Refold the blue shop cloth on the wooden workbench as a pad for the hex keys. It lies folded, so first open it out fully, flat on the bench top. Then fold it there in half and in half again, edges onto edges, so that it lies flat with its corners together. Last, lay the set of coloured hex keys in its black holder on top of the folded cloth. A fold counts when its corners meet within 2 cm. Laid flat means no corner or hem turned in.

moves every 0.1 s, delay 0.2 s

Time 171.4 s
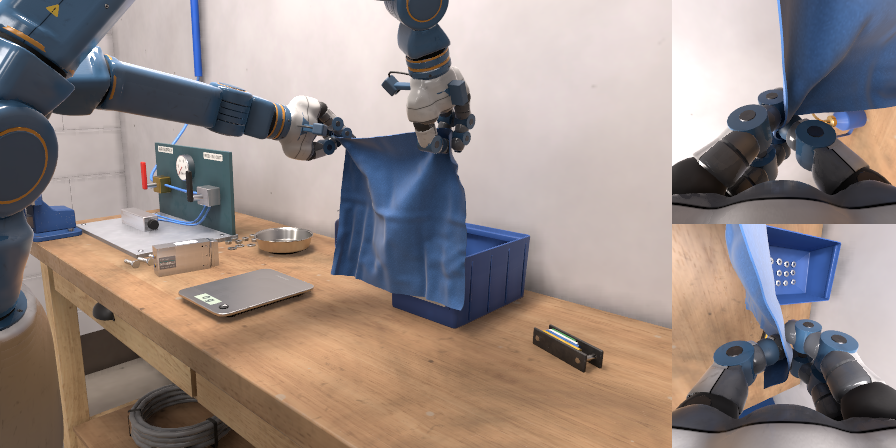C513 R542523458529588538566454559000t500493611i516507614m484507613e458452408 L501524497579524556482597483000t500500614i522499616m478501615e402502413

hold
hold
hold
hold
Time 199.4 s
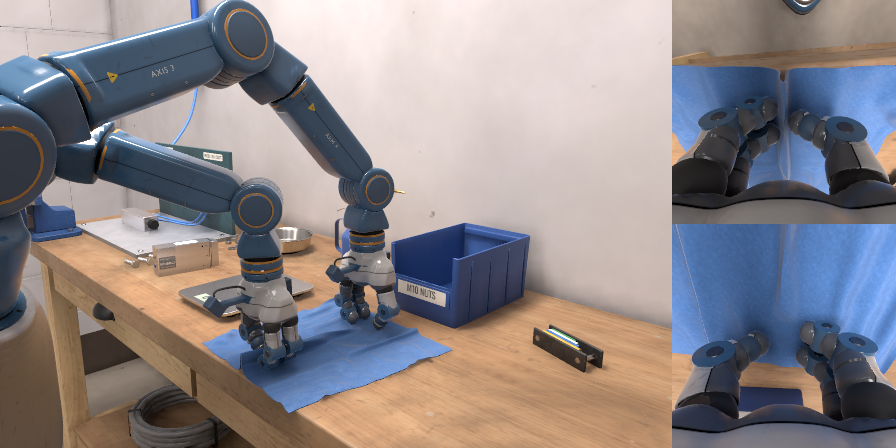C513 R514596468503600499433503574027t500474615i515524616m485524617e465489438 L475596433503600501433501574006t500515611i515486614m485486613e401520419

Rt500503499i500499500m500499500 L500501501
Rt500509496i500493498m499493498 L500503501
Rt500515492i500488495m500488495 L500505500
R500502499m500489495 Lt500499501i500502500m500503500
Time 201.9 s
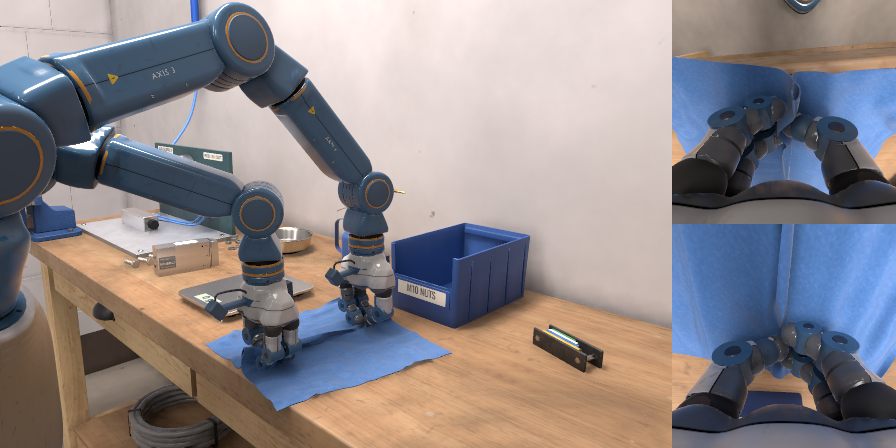C513 R513598468503600499433503574000t500493610i515507612m485507612e465490438 L476598433503600502433501574000t500508610i516492612m485492613e401522418

Rm500497498
Ri500496498m500496498
Rt500505497
R500502500t500504497i500497498m500497498
R500499500t500499500i500501500m500501500
R500494500t500492504i500507503m500507503
R501490499t500485505i500515504m500515504
R501489498t500479505i500521504m500521504
R501492495500502501500t500480503i500521503m500522503
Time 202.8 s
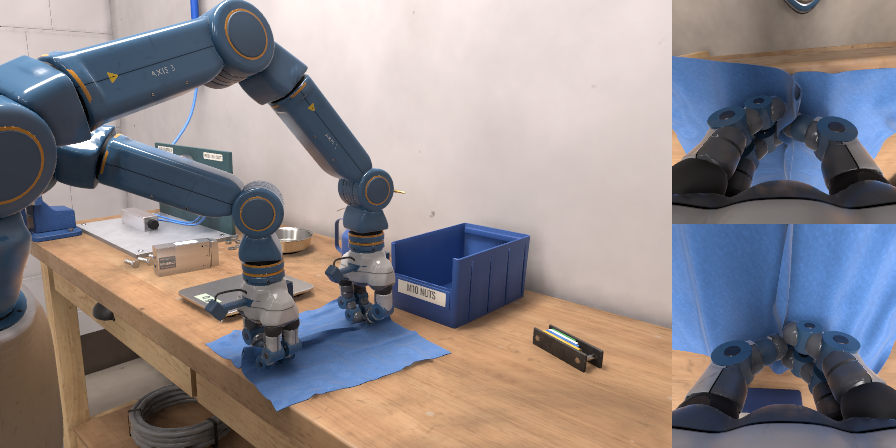C513 R513595468502600499433503574003t500487613i515512614m485512614e464488438 L476598433503600502433501574000t500508610i516492612m485492613e401522418

R502495491501503502500t500481502i500520502m500521502
R503497490501503502500t500484501i500515501m500515501
R502498491500503501500i500510500
hold
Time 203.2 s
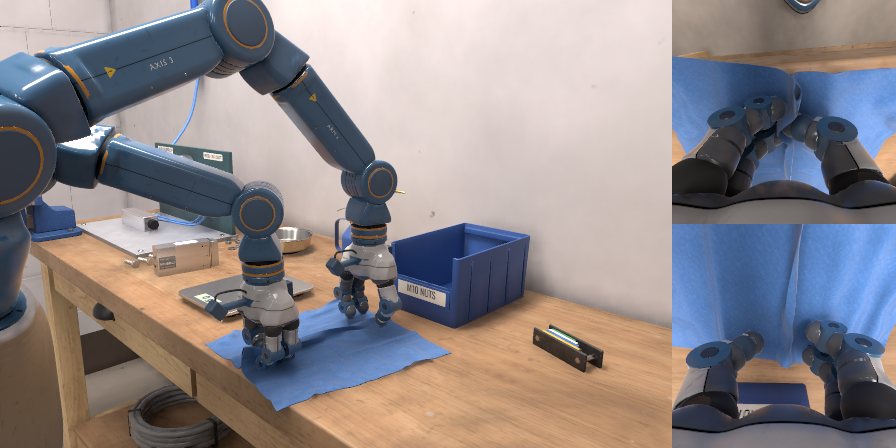C513 R514593464500600500435500576047t500465616i515534618m485535618e466485435 L476598433503600502433501574000t500508610i516492612m485492613e401522418

R501500499500501500500
hold
hold
hold
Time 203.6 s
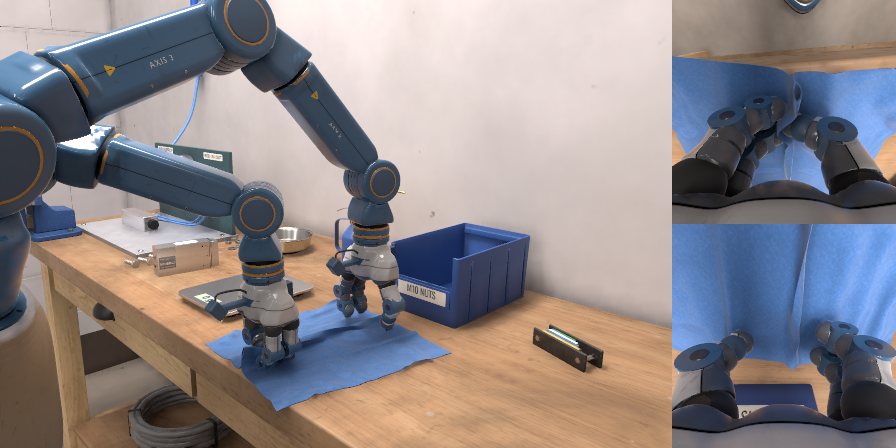C513 R514592463500600499437501578058t500459616i515539617m485539618e466485435 L476598433503600502433501574000t500508610i516492612m485492613e401522418

R502504500500501500500
R503508500
R503509500500501499500
R501507501
R500504500500500500500
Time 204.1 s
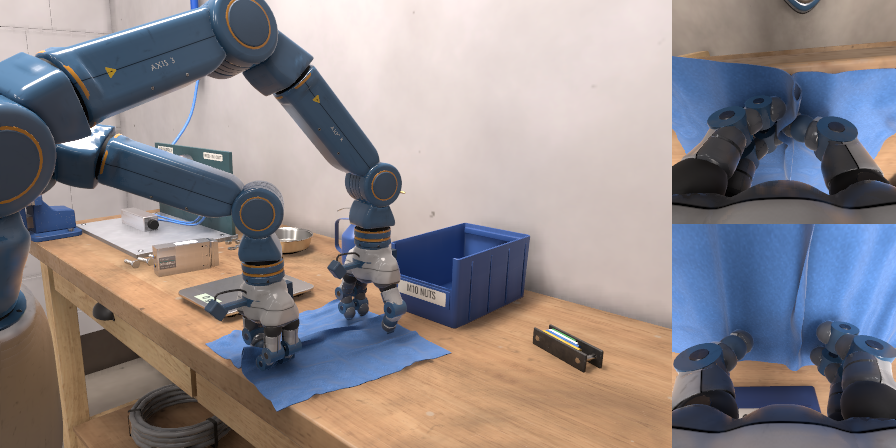C513 R515595463500600499438501578058t500459616i515539617m485539618e467487435 L476598433503600502433501574000t500508610i516492612m485492613e401522418

hold
Rm500501500
hold
hold
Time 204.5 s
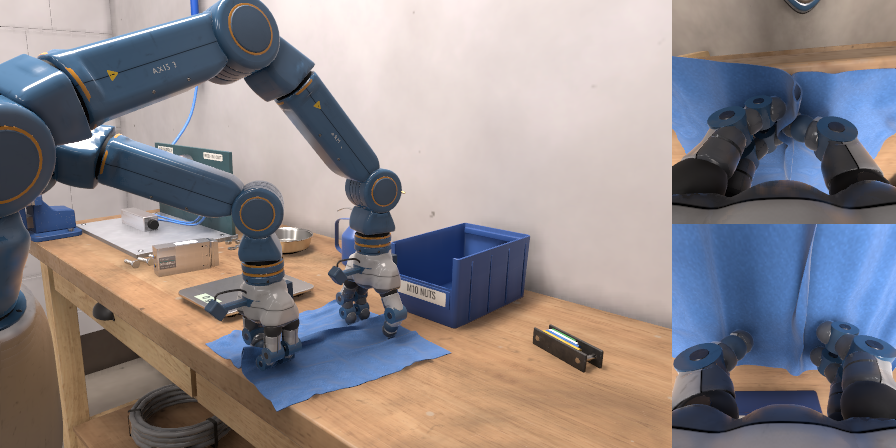C513 R515596463501600500438501579058t500459616i515539617m485539617e467488436 L476598433503600502433501574000t500508610i516492612m485492613e401522418

R501502500
Rt500503500i500497500m500497500
R500503500t500504499
Rt500511497i500492498m500492498
Rt500516495i500487497m500487497
Rt500515495i500487497m500487497
Rt500512496i500489497m500488497
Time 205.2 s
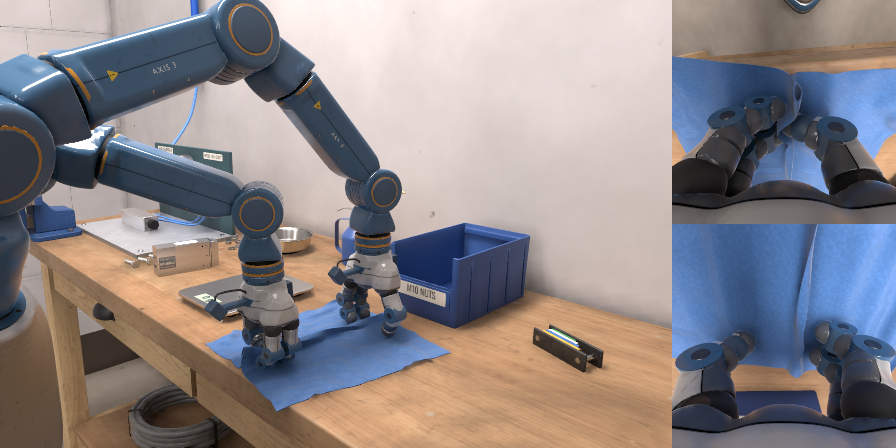C513 R515596463501600500438501579047t500465615i515535616m485535617e467488436 L476598433503600502433501574000t500508610i516492612m485492613e401522418

R501502500t500506499i500493499m500493499
Rt500490505i500507503m500507503
Rt500488505 L500500500
Rt500488504i500510503m500511503
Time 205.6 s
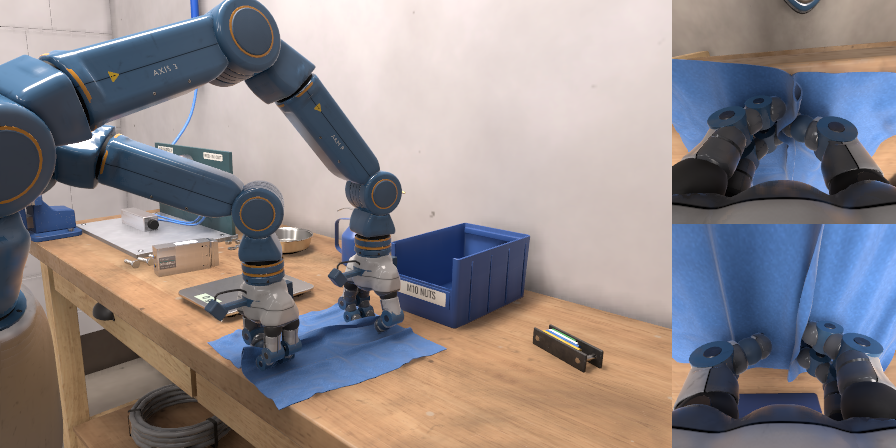C513 R515597463501600499438501579023t500478611i515523614m485523614e467489436 L476598433503600502433501574000t500508610i516492612m485492613e401522418

Rt500490502i500508502m500509502 Li499504498
Rt500491502i500507502m500508502 Lt500495497
Ri500506502
hold
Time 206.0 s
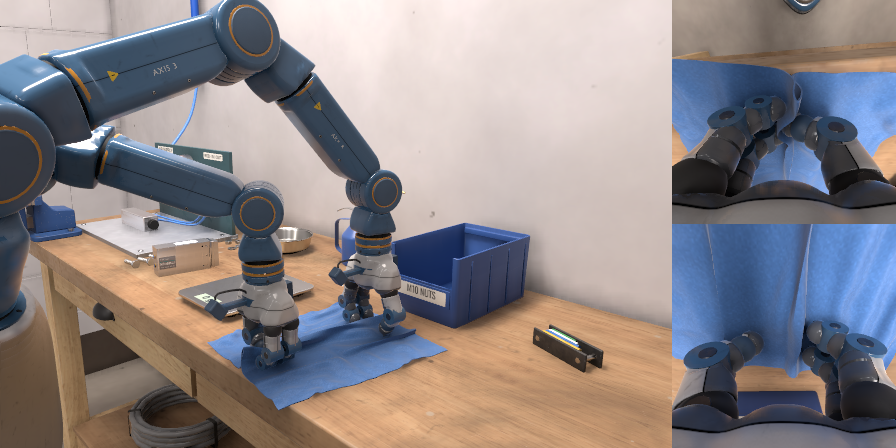C513 R516596463501600499438501579042t500467615i515531617m485532617e467488436 L475598433503600501433501574000t500508610i516493612m485492613e401522418

Rm499504501 Lm500505497
hold
R499504500t500499501
hold
Rt500500501m499502501
Rt500501500
Rm500501501
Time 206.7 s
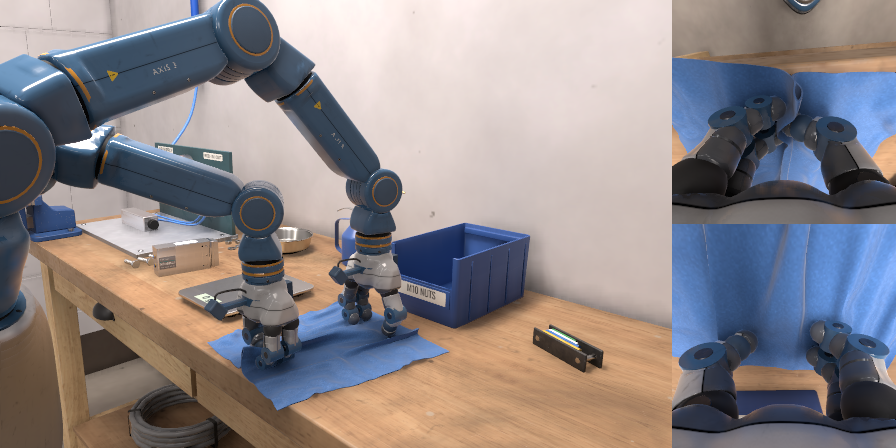C513 R516596463501600500438501579048t500464617i515534618m485535618e467488436 L475598433503600501433501574000t500508610i516493612m485492613e401522418

Rt500501500m500500501
R499504500t500502500i500502501
Rm499499500
Ri500501500
Rt500502499
Rm500499500
hold
R500503499i500501500m500499500
Rt500501500i500500501
hold
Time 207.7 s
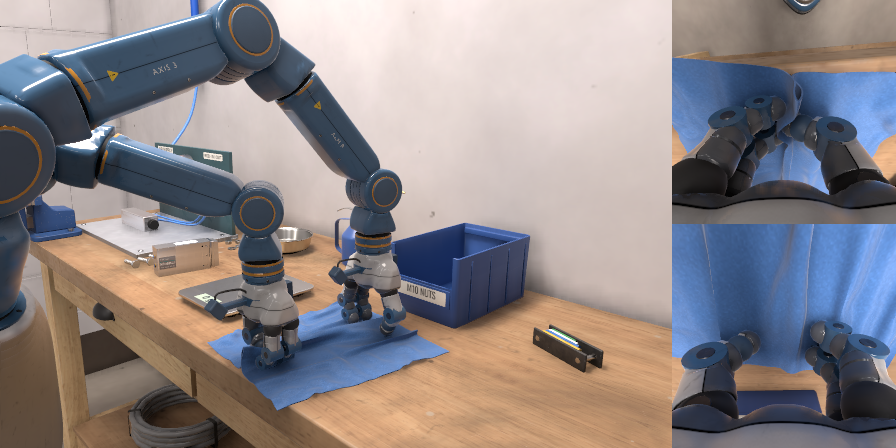C513 R515596464501600500438500579045t500466616i515534617m485534618e467488435 L476598433503600501433501574000t500508610i516493612m485492613e401522418

Rm500499500
R500504499
Ri500499500m500499500
hold
R500503499t500499500
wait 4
Ri500499499
R500504499
hold
R500503498
Rt500499501i500501501
R500503499
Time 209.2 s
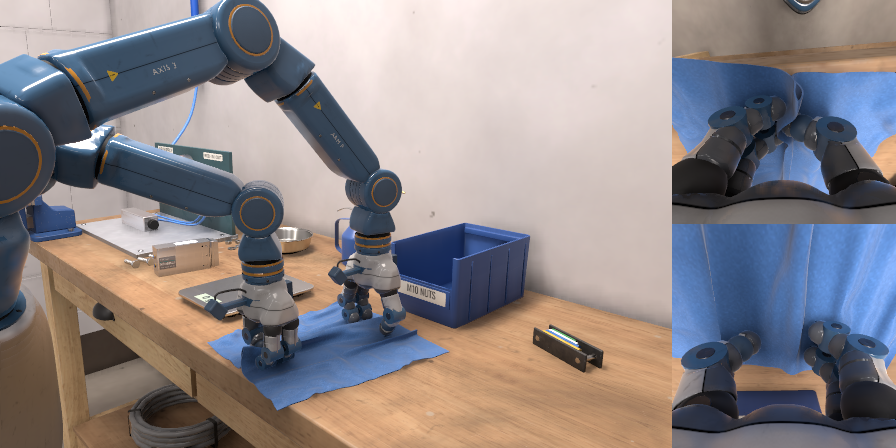C513 R515596464501600500438501579043t500467616i515532617m485532617e467488436 L475598433503600501433501574000t500508610i516493612m485492613e401522418

hold
hold
Rt500498500
R500504499
hold
hold
R500503499m501500500
Rt500498501
hold
hold
R500504499i501502500m500501500
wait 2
R500503499
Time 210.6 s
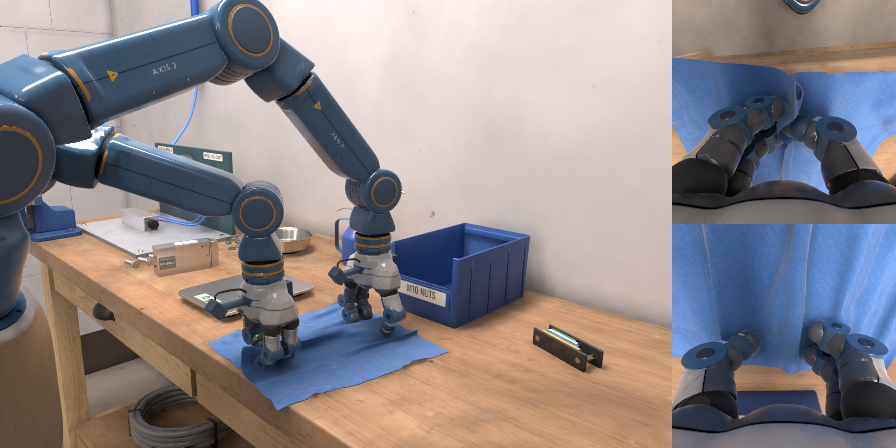C513 R515596464501600499438501579044t500466616i516533617m485532617e467488436 L475598433503600501433501574000t500508610i516493612m485492613e401522418

hold
hold
Ri500501501
hold
R500504499
hold
R500503499
hold
hold
Rt500499500
hold
hold
R500504499
hold
R500503499
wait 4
R500504499i499501501
hold
hold
R500503499
hold
hold
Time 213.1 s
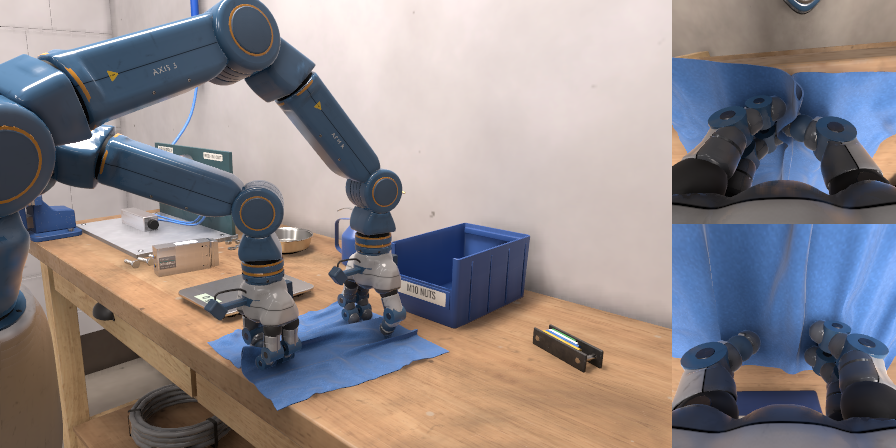C513 R515596463501600500438501579044t500466616i515533618m485533617e467488435 L475598433503600501433501574000t500508610i516493612m485492613e401522418

hold
Rt500500501
R500504499
Ri500501500
hold
R500503500
hold
hold
Rt500499500
hold
Ri500499500
hold
hold
R500504499
R500503499
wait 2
Rt500499500
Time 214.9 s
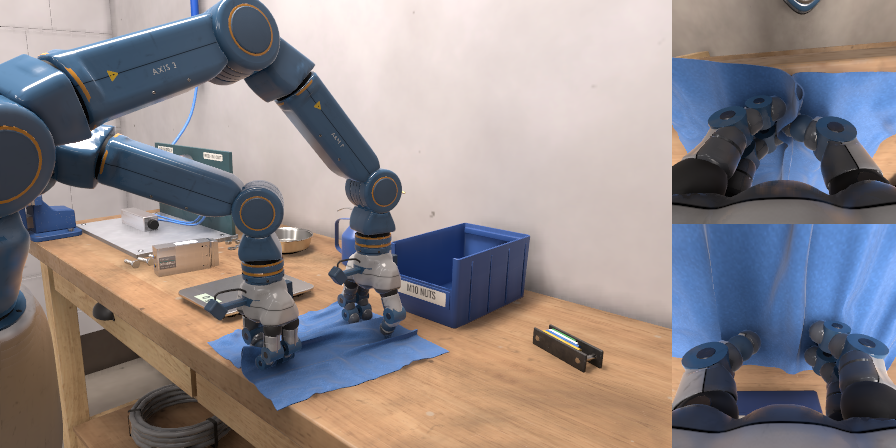C513 R515596463501600499438501579044t500466616i515532617m485532617e467488436 L475598433503600501433501574000t500508610i516493612m485492613e401522418

Rm499500501
hold
hold
hold
hold
Rm499500500
Ri500501501
hold
hold
hold
hold
Ri500501500m500501500
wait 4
R500504500
hold
R500503499
hold
hold
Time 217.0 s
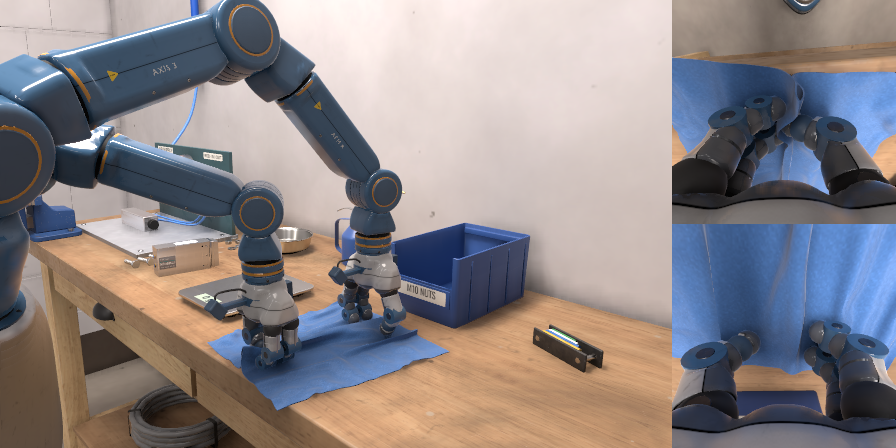C513 R515596463501600499438501579044t500466616i515533617m485532617e467488435 L476598433503600501433501574000t500508610i516493612m485492613e401522418

hold
hold
Rt500500501
hold
hold
hold
R500503500t500499500
hold
hold
hold
Rm499501501
hold
Ri500500501
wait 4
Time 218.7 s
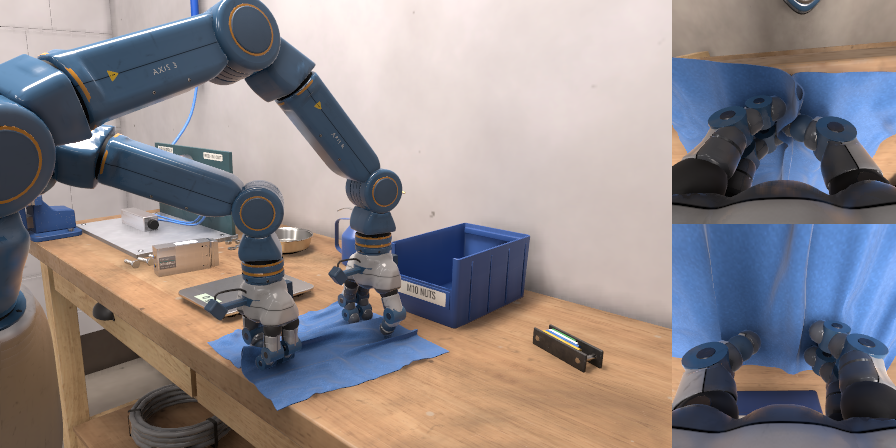C513 R515596463500600500438501579044t500466616i515532618m485532618e467488435 L475598433503600501433501574000t500508610i516493612m485492613e401522418

hold
hold
Ri500501500
R500502500
hold
R500503500
hold
Rm500502500
hold
hold
hold
hold
Rt500499500
hold
hold
hold
hold
Rm499501500
R500503499
hold
hold
Ri500501500
hold
hold
Rm500500501
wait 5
Ri500501501
hold
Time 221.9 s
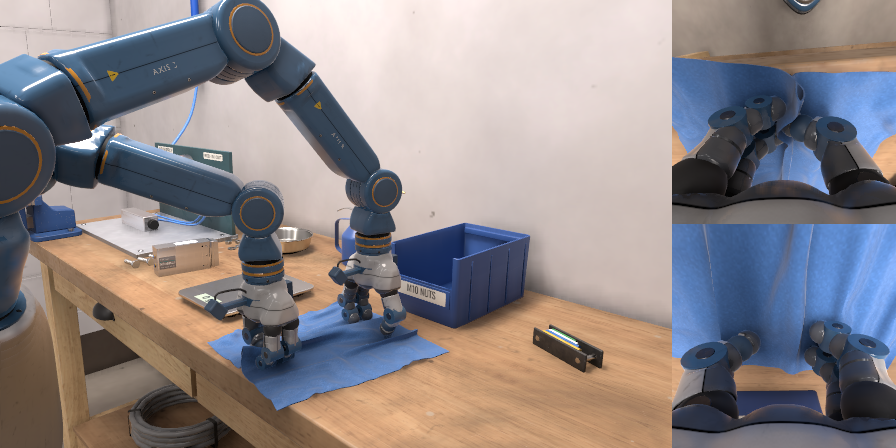C513 R515596463501600500438500579045t500466616i515533618m485533618e467488435 L475598433503600501433501574000t500508610i516493612m485492613e401522418

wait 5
Rt500500501
hold
hold
R500503500
Rm500499500
hold
Rt500499500
Ri501500500
hold
hold
hold
Ri500501500
hold
hold
hold
Rt500500499m500500499
R500504499
hold
hold
hold
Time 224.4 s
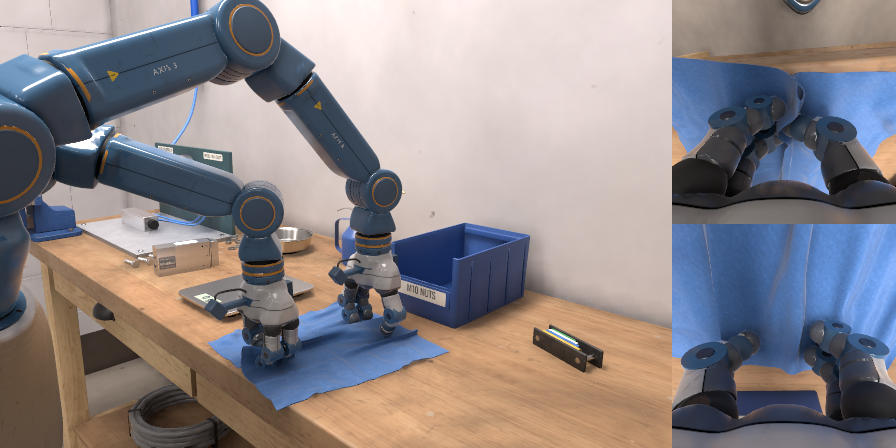C513 R515596463501600500438501579044t500466615i515533617m485532617e467488435 L475598433503600501433501574000t500508610i516493612m485492613e401522418

Ri500500501m500500501
Rt500500501
hold
R500503499
Ri499500500m500501500
hold
hold
R499503500
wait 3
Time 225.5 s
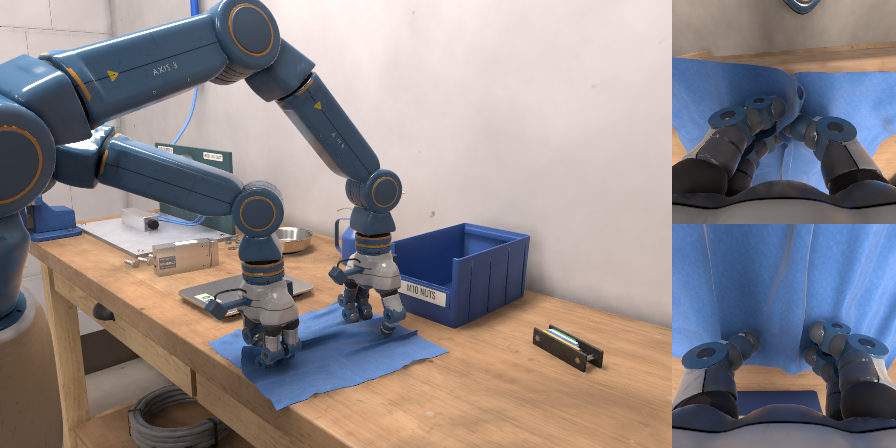C513 R515596463501600499438501579044t500466616i515532617m485532617e467488436 L475598433503600501433501574000t500508610i516493612m485492613e401522418

hold
hold
hold
Ri500500501
hold
Rm500501501
hold
hold
Ri501501500
Rm500501500
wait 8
Rm499501500
hold
Ri500501500
hold
hold
hold
Ri501501501
hold
hold
Rm500500501
hold
hold
hold
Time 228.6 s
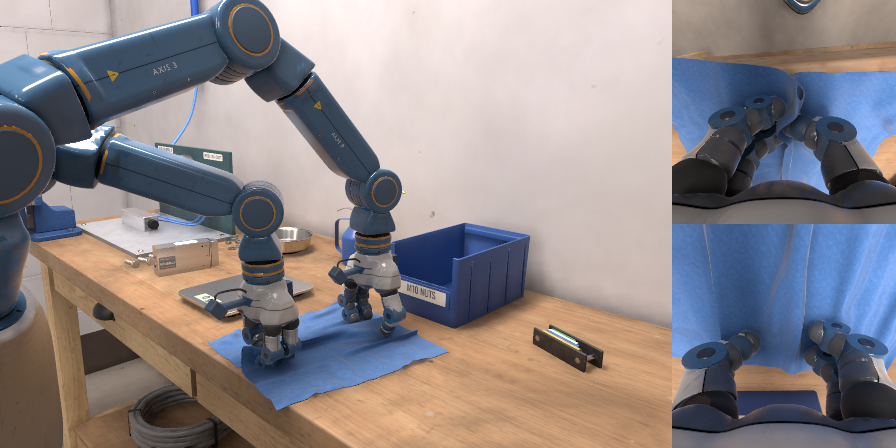C513 R515596463501600500438501579044t500466616i515532617m485532618e467488435 L475598433503600501433501574000t500508610i516493612m485492613e401522418

Ri501502500
Rt500500499
hold
hold
R500503499m500501500
Rt500500501
Ri500501501
hold
R500504499
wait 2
R500503499
Rt500499500
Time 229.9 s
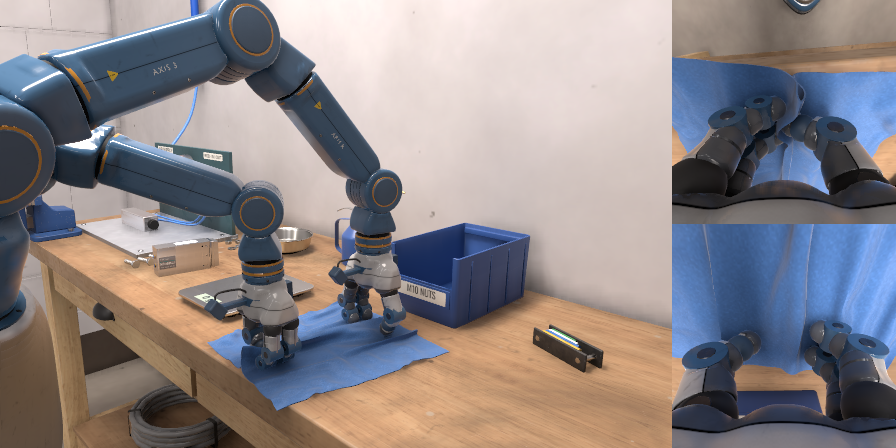C513 R515596463500600500438501579044t500466616i515533618m485533617e467488435 L475598433503600501433501574000t500508610i516493612m485492613e401522418

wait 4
Ri500499500
hold
Rt500499500
R500504499
hold
R500503499
Rt500499501
hold
hold
hold
R500504499
hold
R500503499
hold
Rt500498500
hold
Ri499500500
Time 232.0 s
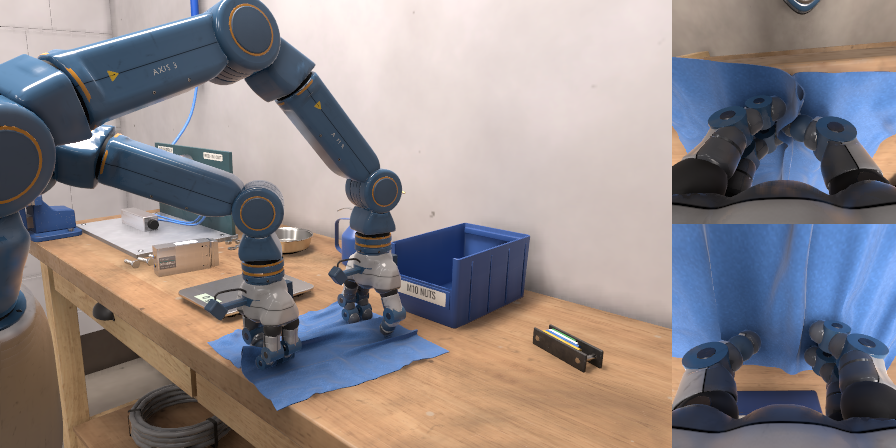C513 R515596464501600500438501579045t500465616i515532617m485533617e467488435 L475598433503600501433501574000t500508610i516493612m485492613e401522418

R500504499
hold
R500503499t500499501
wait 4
Ri500501501
hold
hold
hold
Rt500499500m500500501
hold
Ri501501500
hold
hold
hold
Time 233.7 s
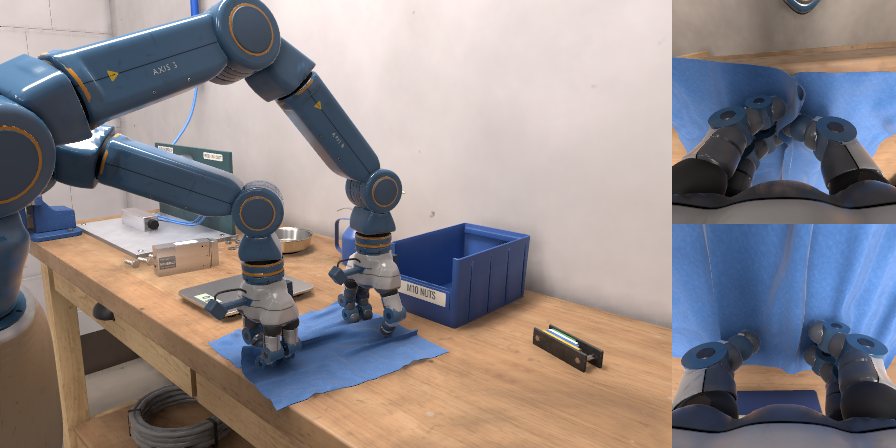C513 R515596463501600500438501579045t500466616i515533617m485533617e467488435 L475598433503600501433501574000t500508610i516493612m485492613e401522418

Rm500501500
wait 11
Rt500500501
Rt500500501
Rt500500499i500501501
hold
Rt500499500
hold
hold
Ri500501500
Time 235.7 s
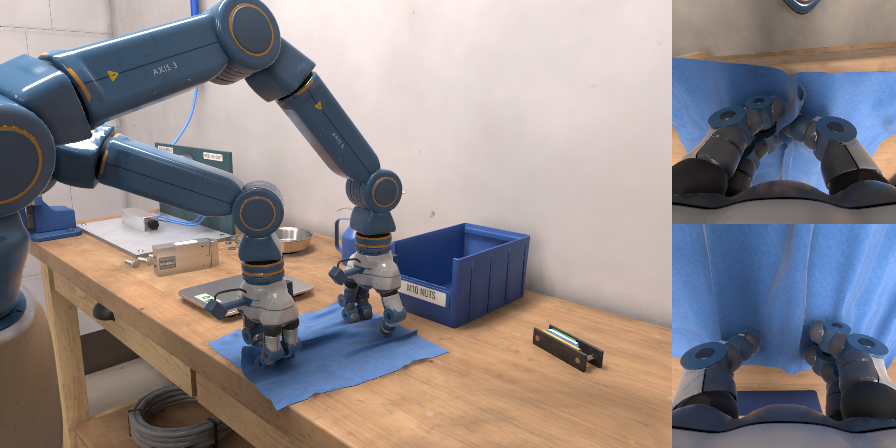C513 R515596463501600500438501579044t500466616i515533617m485533617e467488435 L475598433503600501433501574000t500508610i516493612m485492613e401522418

R500504499
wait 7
R501500500500500500500
hold
R500501500
hold
R500500500i500499500m500499500
hold
Rt500501500
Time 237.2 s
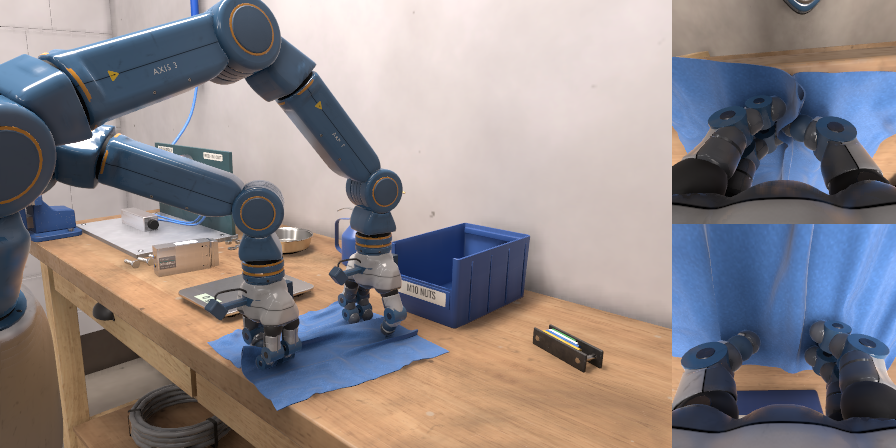C513 R516596463501600500438501579044t500466616i515532617m485532617e467488435 L476598433503600501433501574000t500508610i516493612m485492613e401522418

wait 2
R500501500
R499503499
R499504499
Rm500501500
hold
Ri500501500
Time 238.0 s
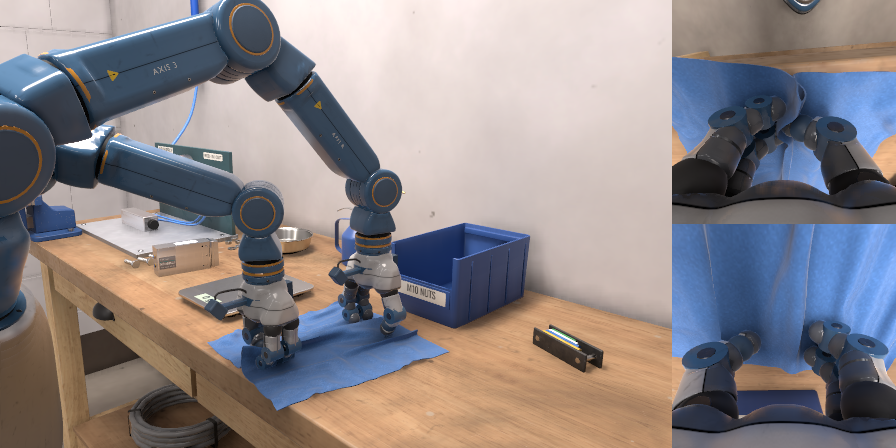C513 R516596463501600500438501579044t500466616i515532617m485532617e467488435 L476598433503600501433501574000t500508610i516493612m485492613e401522418

hold
Rt500499500
hold
hold
hold
hold
hold
Ri500501501
hold
hold
hold
hold
hold
hold
Rt500499501
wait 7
Ri500502501m500501501
hold
hold
hold
hold
hold
Rm500501500
hold
hold
hold
Rt500498500
hold
hold
hold
Ri501503500
Rt500499500
hold
hold
hold
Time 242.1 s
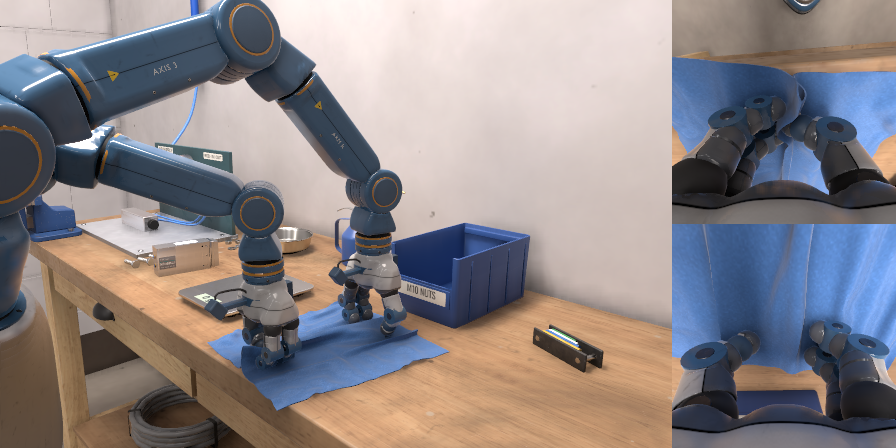C513 R515596463501600500438501579045t500466616i515533617m485533617e467488435 L476598433503600501433501574000t500508610i516493612m485492613e401522418

hold
hold
Ri500501501
hold
hold
Rt500500501
hold
hold
hold
hold
Ri500500501
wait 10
Rt500500499
hold
hold
Rm500499500
R500504499499500500500i501500500
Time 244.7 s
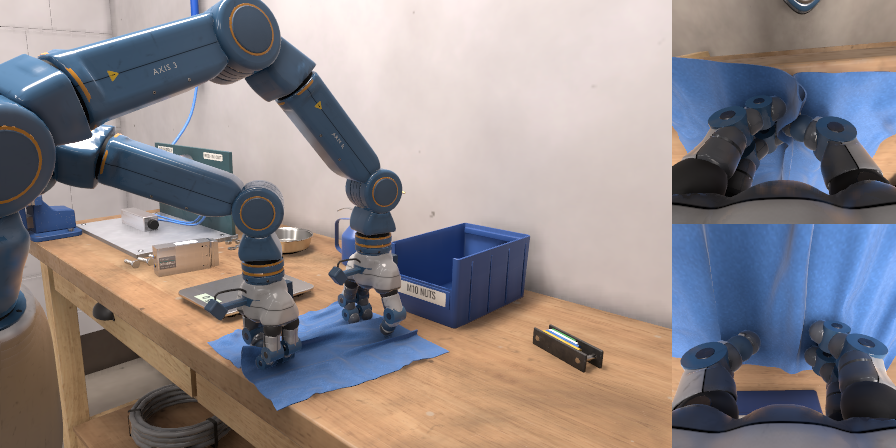C513 R515596463501600500438500579044t500466615i515533618m485533617e467488435 L476598433503600501433501574000t500508610i516493612m485492613e401522418

hold
Rt500500501
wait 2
Ri500501500
Rm500501500
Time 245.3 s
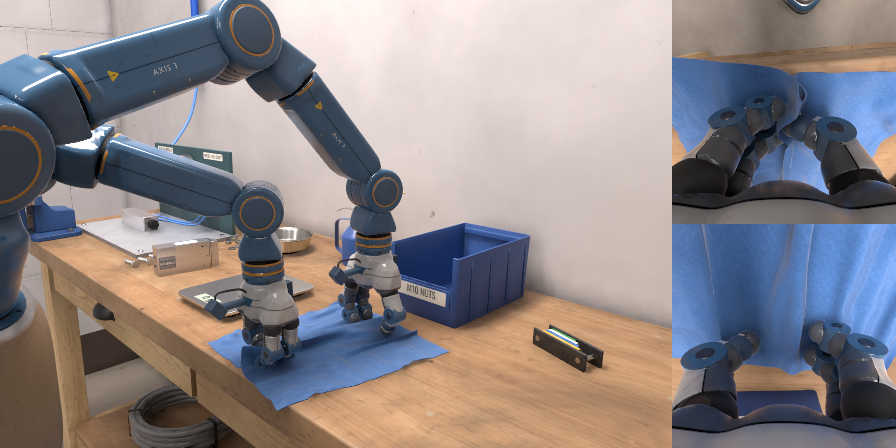C513 R515596463500600500438501579044t500466616i515532617m485532617e467488435 L475598433503600501433501574000t500508610i516493612m485492613e401522418

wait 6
Rt500499500
hold
hold
hold
Rt500498501
hold
Ri500500501
Rm500501501
hold
hold
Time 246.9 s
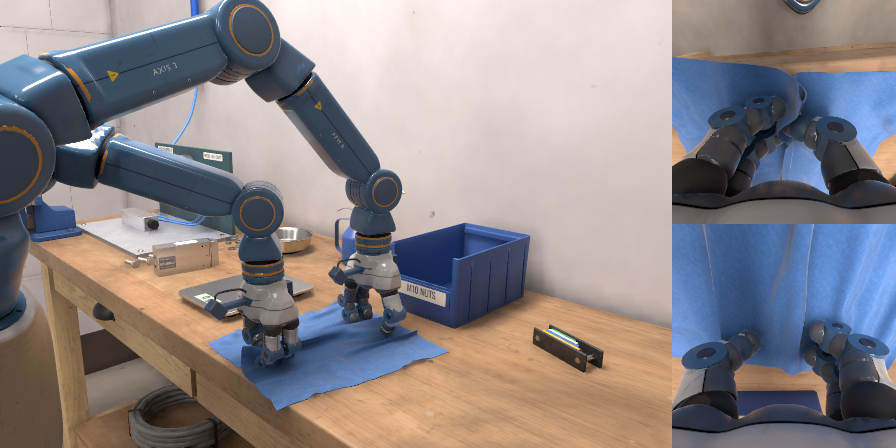C513 R515596464501600499438501579044t500466616i515532617m485532617e467488435 L475598433503600501433501574000t500508610i516493612m485492613e401522418

hold
hold
hold
hold
Ri500501500
hold
Rt500499500
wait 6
Ri500501500m500502500
hold
hold
Ri500501501
hold
hold
hold
hold
Rm500501501
hold
hold
hold
Rm500500501
hold
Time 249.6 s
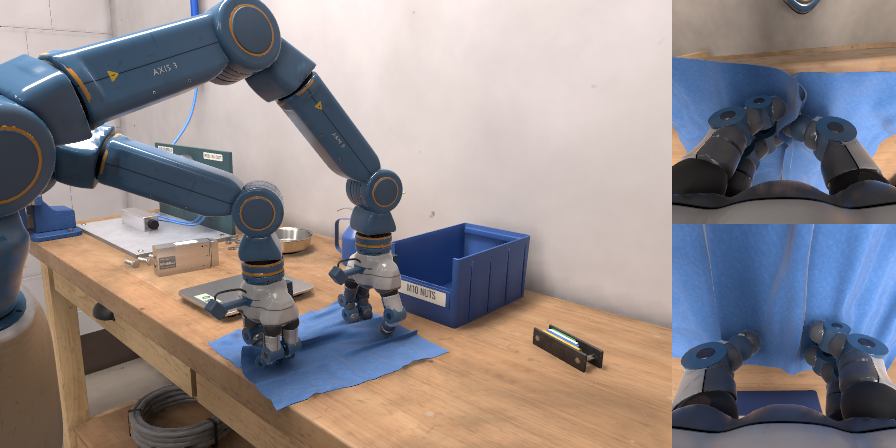C513 R515596464501600500438500579044t500466616i515532618m485533618e467488435 L475598433503600501433501574000t500508610i516493612m485492613e401522418

hold
hold
Rt500499501m500501500
Ri500502500
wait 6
Rt500498500
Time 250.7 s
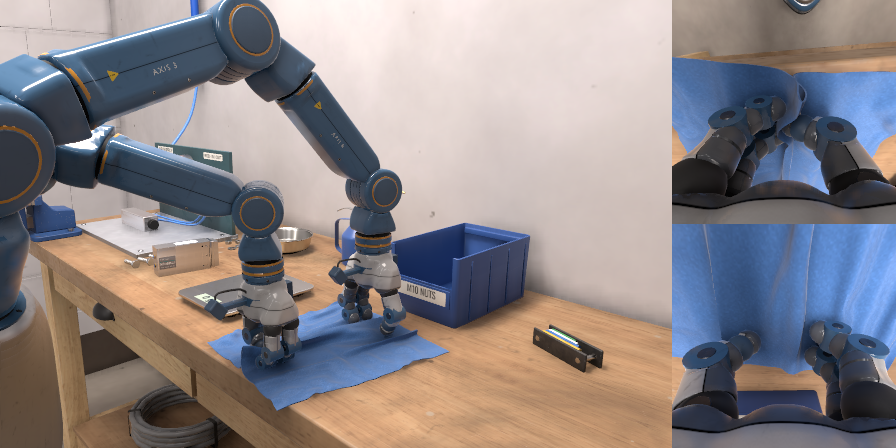C513 R515596464501600500438501579045t500466616i515532617m485533617e467488435 L475598433503600501433501574000t500508610i516493612m485492613e401522418

hold
hold
hold
hold
hold
Ri500500501
Rm500500501
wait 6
Ri500501500m500501499
hold
Rt500500501
Ri500501500
hold
hold
R500500500t500499500
hold
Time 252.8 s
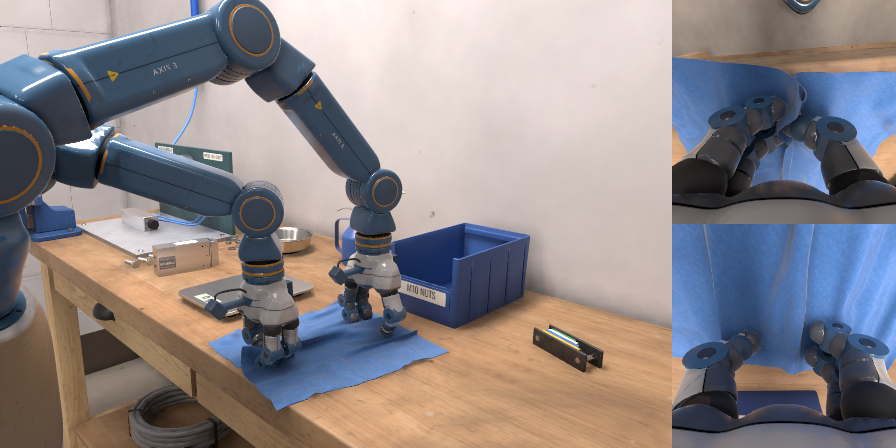C513 R515596463501600499438501579044t500466616i515533617m485533617e467488435 L475598433503600501433501574000t500508610i516493612m485492613e401522418

Rm500499501
hold
Rt500499500m500500501
Rt500496500i500503500m500504500
hold
Rm500505500
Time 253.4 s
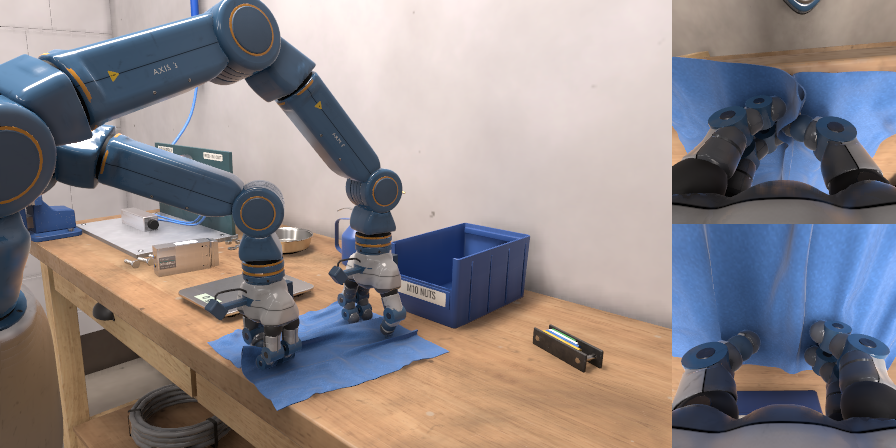C513 R515596463501600499438501579046t500465616i515534617m485533618e467488435 L476598433503600501433501574000t500508610i516493612m485492613e401522418

hold
hold
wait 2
Rt500504500i500497500m500498500
R500501500t500505500i500495500m500495500
